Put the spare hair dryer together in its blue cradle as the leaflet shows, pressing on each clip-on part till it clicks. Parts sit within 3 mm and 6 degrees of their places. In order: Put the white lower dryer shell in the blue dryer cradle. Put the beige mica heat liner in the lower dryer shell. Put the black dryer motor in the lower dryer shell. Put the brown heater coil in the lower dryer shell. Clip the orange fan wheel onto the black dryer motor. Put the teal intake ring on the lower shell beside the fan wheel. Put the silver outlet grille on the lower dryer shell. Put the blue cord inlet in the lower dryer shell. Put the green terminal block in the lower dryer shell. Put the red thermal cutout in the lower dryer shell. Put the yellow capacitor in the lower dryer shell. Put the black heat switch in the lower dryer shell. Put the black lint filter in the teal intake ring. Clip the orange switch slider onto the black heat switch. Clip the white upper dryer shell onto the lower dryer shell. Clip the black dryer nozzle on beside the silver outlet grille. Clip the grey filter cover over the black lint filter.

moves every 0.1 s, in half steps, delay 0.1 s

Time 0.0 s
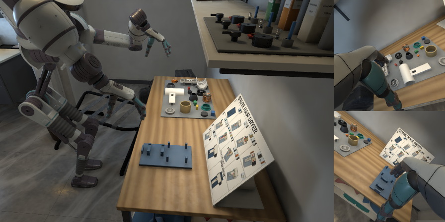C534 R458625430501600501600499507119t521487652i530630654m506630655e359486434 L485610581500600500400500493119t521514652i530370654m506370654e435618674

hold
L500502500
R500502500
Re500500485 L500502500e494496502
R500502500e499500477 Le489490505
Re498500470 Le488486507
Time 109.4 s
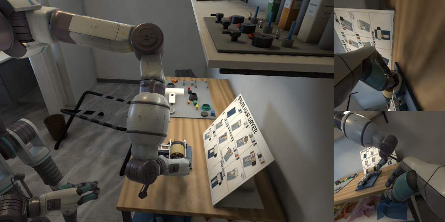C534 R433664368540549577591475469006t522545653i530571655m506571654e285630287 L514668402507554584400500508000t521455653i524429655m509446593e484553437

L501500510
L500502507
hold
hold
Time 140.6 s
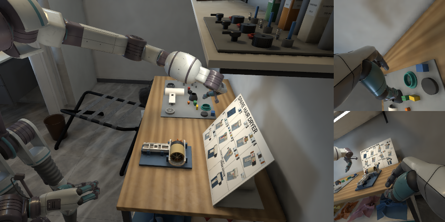C534 R433664368540549577591475469006t522545653i530571655m506571654e285630287 L569653521469574559411500454043t521486653i521398654m508445593e458581516

L498516508
L495534513
L492554516
L493560519e499516490
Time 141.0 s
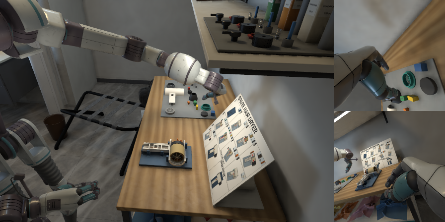C534 R433664368540549577591475469006t522545653i530571655m506571654e285630287 L569657522469574559411500454043t521486653i521398654m508445593e457582516

L495560516e501516487
L498552508
L497544501
L500530500
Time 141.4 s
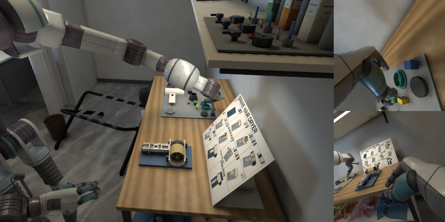C534 R433664368540549577592475469006t522545653i530571655m506571654e285630287 L567669525469574559411499454043t521486653i521398654m508445593e457586513

L500522500
L500520500
L500510500
hold
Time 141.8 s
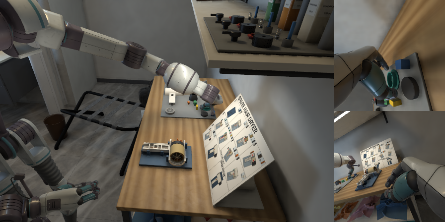C534 R433664368540549577591475469006t522545653i530571655m506571654e285630287 L567675525469574559411500454043t521486653i521398654m508445593e458589510

Lt500497500i500502501
Lt500493500i500506501
Li500505500
Li500505500
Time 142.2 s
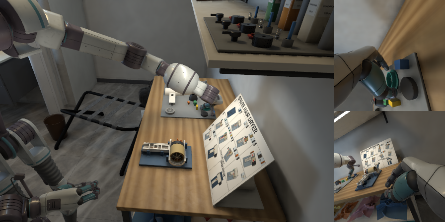C534 R433664368540549577591475469006t522545653i530571655m506571654e285630287 L567675525469574559411500454040t521483653i521400655m508446593e458589510

Lt500496500i500506500
hold
Lt501496500i501506500
Lt501496500i501506500
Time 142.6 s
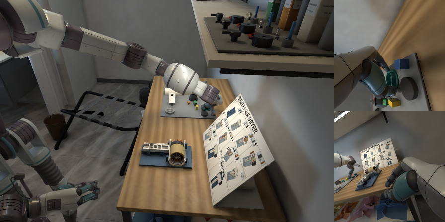C534 R433664368540549577591475469006t522545653i530571655m506571654e285630287 L568675525469575559411500454031t521477653i521407655m508446593e458589510

Lt500496500i500503500
Lt500498499i500504499
Lt500494499i500507499m500500497
Lt501493498i501509498m500501496
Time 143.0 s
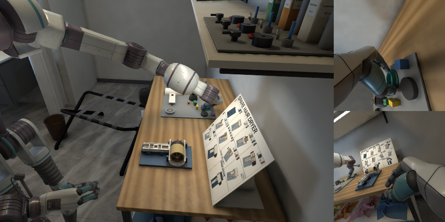C534 R433664368540549577591475469006t522545653i530571655m506571654e285630287 L568675525469575559411500454028t521476654i522409655m508446593e458589510

Lt501492499
Lt501491499i501509499m500500496
Li501508499m500500496
Lm500500496
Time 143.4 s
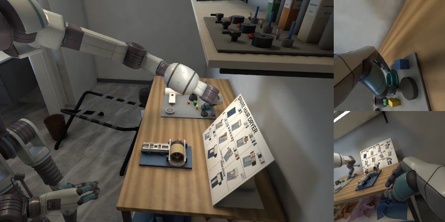C534 R433664368540549577591475469006t522545653i530571655m506571654e285630287 L568675525469575559411500454027t521476653i522411654m508446588e458589510

Lm500500496
L500494500
L500486500m501500496
L500474500
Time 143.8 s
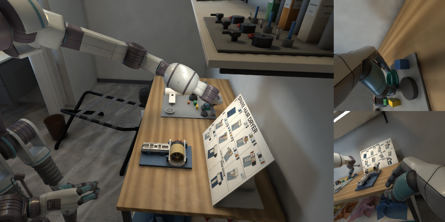C534 R433664368540549577591475469006t522545653i530571655m506571654e285630287 L567675525469574559411500454027t521476653i522411655m508446583e458589510

L500470500m500499497
L500468500
L500470500
L500480500
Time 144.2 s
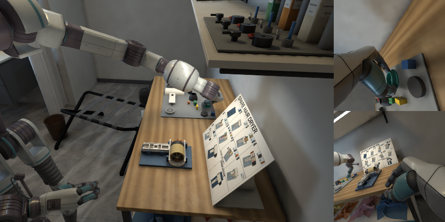C534 R433664368540549577591475469006t522545653i530571655m506571654e285630287 L567668525470575559411500455027t521476653i522411655m509445579e457585514

hold
hold
hold
hold
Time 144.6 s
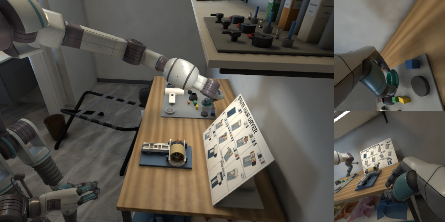C534 R433664368540549577591475469006t522545653i530571655m506571654e285630287 L567666525469575559411500455028t521476653i522411655m509445579e457585514

hold
hold
L500498500
hold
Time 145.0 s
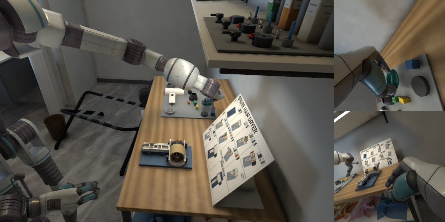C534 R433664368540549577591475469006t522545653i530571655m506571654e285630287 L567666525469574559411500454028t521476653i522411655m509445579e457585514

hold
hold
L494484494496500500500
L488468486489502498500
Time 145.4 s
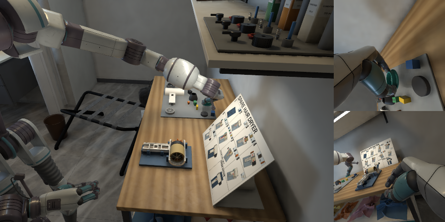C534 R433664368540549577591475469006t522545653i530571655m506571654e285630287 L567666525469575559411500454028t521476653i522411655m509445579e457585514

L478458471480506495500
L466462456471510494500e463464569
L459468448465510496500e459462569
L457474444463510496500e458466563
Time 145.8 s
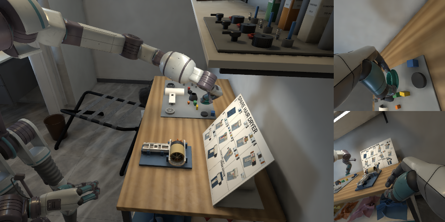C534 R433664368540549577592475469006t522545653i530571655m506571654e285630286 L563659518474582550409497459027t521476653i522411655m509445579e451580525

L457482439463510496500e455470559
L455484438461510495500
L454486437461510495500
L451488438461510495500
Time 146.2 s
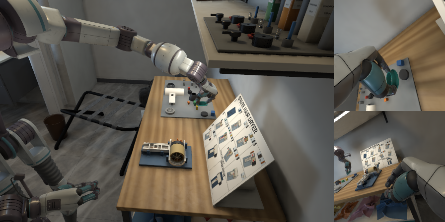C534 R433664368540549577592475469006t522545653i530571655m506571654e285630286 L554656505481594529406491468027t521476653i522411655m509445579e442573537

L445494432461510495500
L443498428461510495500
L442500426459510494500
L440502425459508494500
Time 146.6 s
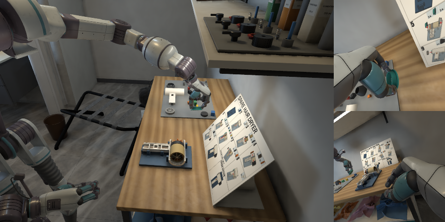C534 R433664368540549577592475469006t522545653i530571655m506571654e285630286 L543654490486599505403488478027t521476653i522411655m509445579e433567547

L442502426460508492500
L447500429460508492500
L452498432460508492500
L457496435460508492500
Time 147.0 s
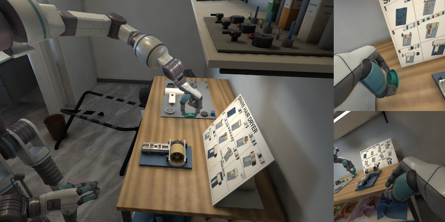C534 R433664368540549577591475469006t522545653i530571655m506571654e285630286 L530654471492597476401489488027t521476653i522411655m509445579e425560554

L463496438460508492500
L464496439460508492500
L467498443460508492500
L468498444460510492500
